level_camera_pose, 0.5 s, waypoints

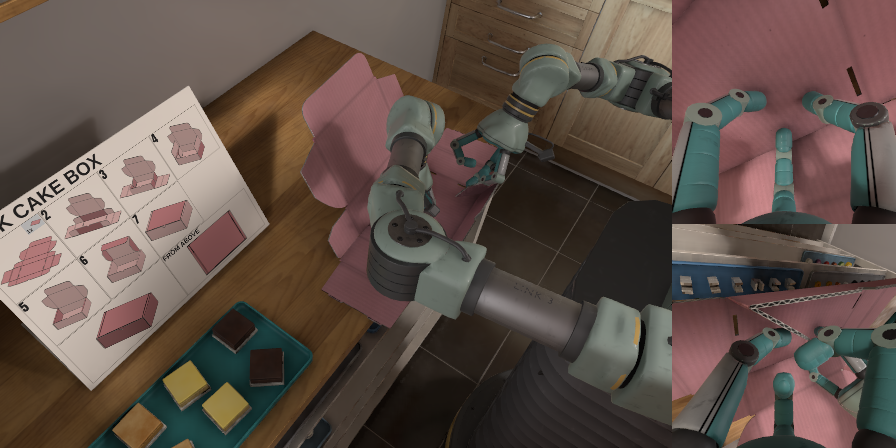R 274 768 718, -42 85 -33, -71 -53 -46, 9, tips 0 0 147, 16 9 109, -16 9 108. L 133 808 662, 0 100 1, -59 1 -81, 40, tips 0 28 147, 24 -14 147, -24 -14 147. Base. Camera 1686, 1 78 62, 100 -1 0
R568692429458585467429447454009t500500500i500500500m500500500 L533702415500600501441501419040t500500500i500500500m500500500 B500500500

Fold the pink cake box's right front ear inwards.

R570691439455583466437444446009m499500500 L533705415500600500441500419047t500504501i504494502m499501500
